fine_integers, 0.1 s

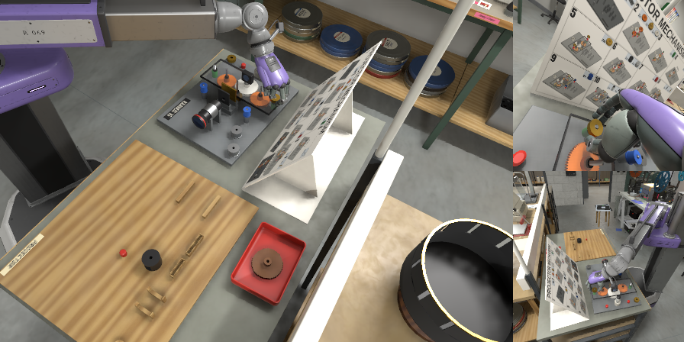R 460 663 62, -1 -1 -100, 100 0 -1, 31, tips 16 25 122, 24 71 123, 6 71 122, -8 28 69, -17 30 59. Base. Camera 1033 111 842, -42 37 -83, 59 80 6
46010,66264,6151,22206,22221,-151,3110,1574,2467,12160,2393,7076,12277,606,7079,12206,-782,2811,6859,-1684,2960,5897,0,0,0

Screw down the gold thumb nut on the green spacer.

46032,66228,6147,15370,27469,-34,3999,1526,1937,12152,2374,7426,12258,606,7476,12185,-882,3111,7459,-1681,3064,6659,-3,14,5
